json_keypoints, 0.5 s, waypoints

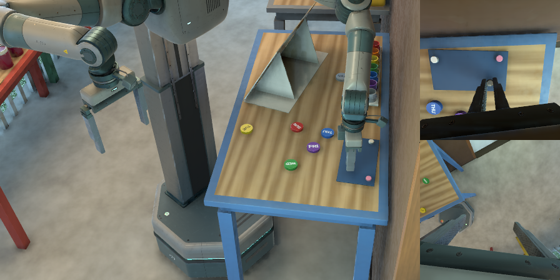R 411 -533 458, 0 0 -100, 0 -100 0, 128. L 668 92 38, 0 0 -100, 65 -76 0, 16. Base. Camera 1394 -998 1356, -59 44 -67, 67 73 -11
{"right": {"points": [410.9, -533.7, 578.0, 410.5, -459.3, 458.3, 410.6, -607.3, 457.8]}, "left": {"points": [667.8, 91.9, 157.9, 680.0, 78.2, 37.9, 656.7, 105.7, 37.9]}, "base": [0.0, 0.0, 0.000]}

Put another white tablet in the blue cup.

{"right": {"points": [410.5, -532.5, 578.6, 410.3, -458.3, 458.7, 410.3, -606.3, 458.5]}, "left": {"points": [572.3, 284.3, 189.6, 577.9, 275.8, 69.6, 565.8, 292.1, 69.6]}, "base": [0.0, 0.1, -0.001]}
